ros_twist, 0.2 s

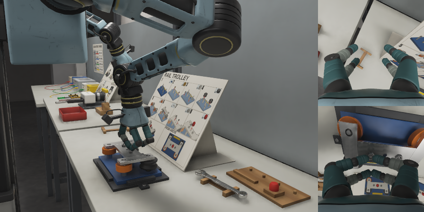R 264 4 67, 9 1 -100, -13 99 0, 5, tips 19 -11 109, 19 10 109, -19 7 109, -19 -7 109. L 397 430 224, 42 20 -88, 42 -91 0, 56, tips 19 36 131, 19 -36 131, -19 -36 131, -19 36 131. Base. Camera -11 -735 353, 42 89 -19, 90 -43 0

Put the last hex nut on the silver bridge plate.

right_twist: {linear: {x: -0.001, y: -0.021, z: 0.000}, angular: {x: 0.00, y: 0.01, z: -1.06}}
right_gripper: {position: 0.000}
right_thumb: {thumb_x: 0.000, thumb_y: 0.013, thumb_z: -0.009}
right_index: {index_x: 0.000, index_y: -0.019, index_z: -0.010}
right_middle: {middle_x: 0.000, middle_y: -0.020, middle_z: -0.013}
right_ring: {ring_x: 0.000, ring_y: 0.021, ring_z: -0.013}
left_twist: {linear: {x: 0.000, y: 0.000, z: 0.000}, angular: {x: 0.00, y: 0.00, z: 0.00}}
left_gripper: {position: 0.056}
left_thumb: {thumb_x: 0.000, thumb_y: 0.000, thumb_z: 0.000}
left_index: {index_x: 0.000, index_y: 0.000, index_z: 0.000}
left_middle: {middle_x: 0.000, middle_y: 0.000, middle_z: 0.000}
left_ring: {ring_x: 0.000, ring_y: 0.000, ring_z: 0.000}
cmd_vel: {linear: {x: 0.000, y: 0.000}, angular: {z: 0.00}}
